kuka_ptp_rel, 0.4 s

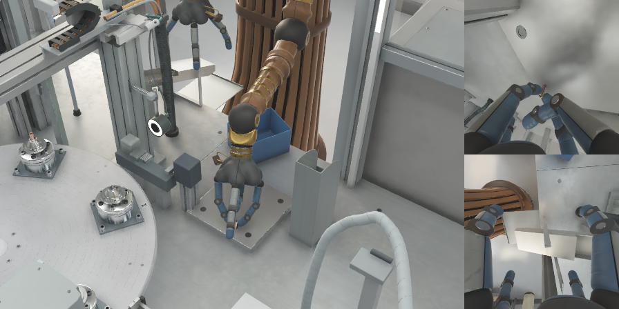R joints 73 -56 -76 128 -54 -101 26, 408 -2 235, 0 0 -100, 66 -75 0, 195, tips 0 -110 179, 109 0 179, 0 109 179, -109 0 179. L joints 13 22 3 71 -8 -64 14, 806 464 54, 44 23 -87, -77 -41 -50, 59, tips 0 -32 131, 13 0 180, 0 -110 179, -14 0 180. Torso joints 525. Camera 1673 1117 1280, -59 -45 -67, -60 80 -1

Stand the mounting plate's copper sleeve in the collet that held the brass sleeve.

L: PTP_REL {A1 -0.06, A2 -0.04, A3 0.00, A4 1.05, A5 0.03, A6 -1.01, A7 -0.10}
L: GRIP(58.6)
L: SET_thumb({thumb_x 0.0, thumb_y -0.1, thumb_z 1.0})
L: SET_index({index_x -1.2, index_y 0.0, index_z -0.9})
L: SET_ring({ring_x 1.6, ring_y -0.6, ring_z -0.9})
